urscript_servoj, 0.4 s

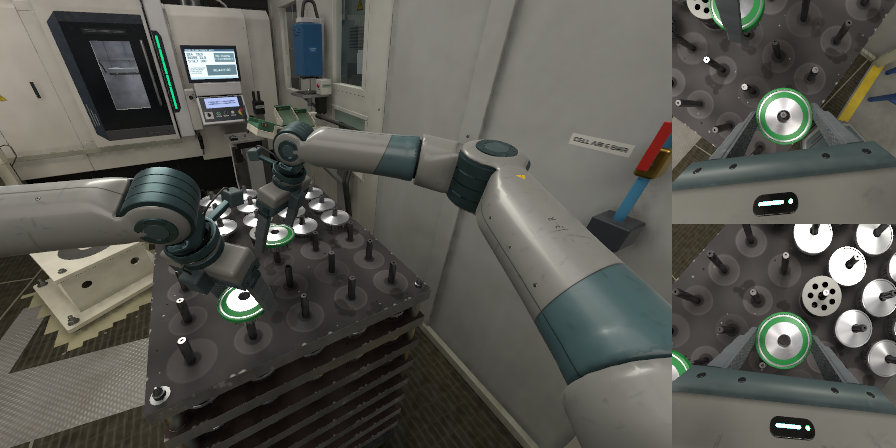R joints 99 22 -92 82 93 -74 16, 739 -32 167, 24 24 -94, 71 -71 0, 97. L joints 101 30 -89 124 84 -80 60, 538 40 167, 28 -20 -94, -57 -82 0, 97. Torso joints 661. Base. Camera 143 -24 560, 82 -23 -53, -27 -96 0
servoj([1.7281, 0.3814, -1.5995, 1.4256, 1.6174, -1.2851, 0.2732]) # right
rq_move(61) # right
servoj([1.7675, 0.5315, -1.5537, 2.1619, 1.4698, -1.3933, 1.0463]) # left
rq_move(61) # left
set_torso([0.661])
set_base([0.000, 0.000, 0.0000])

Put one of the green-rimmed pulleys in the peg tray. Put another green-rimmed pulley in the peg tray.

servoj([1.6794, 0.3313, -1.6014, 1.2940, 1.5927, -1.2601, 0.1997]) # right
rq_move(81) # right
servoj([1.7258, 0.5404, -1.5780, 2.1778, 1.4115, -1.3758, 1.0536]) # left
rq_move(82) # left
set_base([0.000, 0.000, 0.0004])
